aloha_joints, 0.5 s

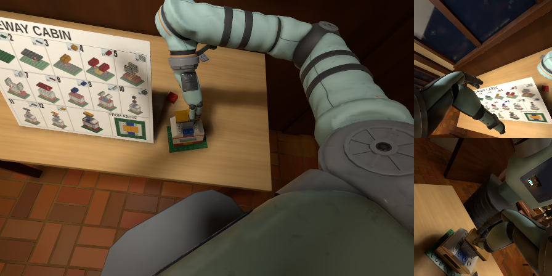R joints 69 57 -54 109 158 -125 -52, 383 -169 863, 0 0 -100, -96 28 0, 7, tips 13 30 104, 18 50 105, 3 50 105. L joints 151 49 -94 99 132 -96 109, 468 3 1178, 0 0 -100, -100 0 0, 81, tips 13 10 103, 18 -89 104, 3 -90 105. Torso joints 175. Base. Head -30 55. Camera 162 -37 1267, 31 -29 -91, -49 -87 11
[2.632, 0.861, -1.640, 1.735, 2.301, -1.670, 1.899, 1.00, 0.013, 0.010, 0.103, 0.018, -0.089, 0.104, 0.003, -0.090, 0.105, 1.212, 0.995, -0.948, 1.901, 2.766, -2.176, -0.907, 0.09, 0.013, 0.030, 0.104, 0.018, 0.050, 0.105, 0.003, 0.050, 0.105, 0.175, 0.000, 0.000, 0.000, -0.524, 0.960]

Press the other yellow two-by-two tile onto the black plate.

[2.631, 0.859, -1.640, 1.732, 2.300, -1.670, 1.896, 1.00, 0.013, 0.010, 0.103, 0.018, -0.089, 0.104, 0.003, -0.090, 0.105, 1.199, 0.988, -0.949, 1.891, 2.750, -2.176, -0.918, 0.11, 0.013, 0.028, 0.105, 0.018, 0.050, 0.105, 0.003, 0.049, 0.105, 0.174, 0.000, 0.000, 0.000, -0.522, 0.959]
